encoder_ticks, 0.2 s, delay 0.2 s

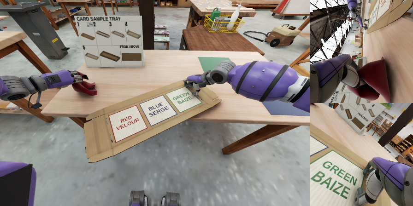R joints 105 48 -93 89 68 -41 21, 608 -181 839, 0 0 -100, 89 46 0, 27, tips 16 18 106, 17 76 107, 6 44 73, -10 41 65. L joints -27 119 4 81 61 44 -12, 587 425 917, 79 5 -62, -27 92 -27, 0, tips 16 -40 125, 21 -52 126, 8 -51 126, -13 -47 122. Torso joints 399. Base. Camera 172 3 1272, 62 3 -78, 4 -100 0
3241,2598,991,3055,2824,1583,2287,27,16,18,106,17,76,107,6,44,73,-10,41,65,1740,3405,2089,2974,2747,2553,1912,0,16,-40,125,21,-52,126,8,-51,126,-13,-47,122,399,0,0,2048

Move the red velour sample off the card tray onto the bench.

3239,2597,990,3053,2823,1584,2287,28,16,18,107,16,77,108,6,44,74,-10,41,65,1754,3365,2066,3002,2728,2556,1886,0,19,-73,108,19,-29,115,5,-39,120,-13,-48,121,399,0,0,2048
